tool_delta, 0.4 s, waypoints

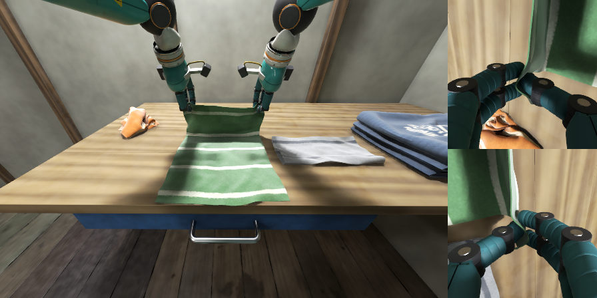R 111 136 463, -5 87 50, 0 -50 87, 0, tips 0 -6 146, 12 4 148, -12 5 148. L -108 135 463, 5 86 50, 0 50 -87, 0, tips 0 5 144, 12 -5 146, -12 -6 145. Base. Head 0 32. Camera 1065, 0 53 85, 100 0 0

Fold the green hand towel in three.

R500464497504500500500t500515493i500487494m500487494 L500536497496500499500t500491496i500508497m500506497 B500500500
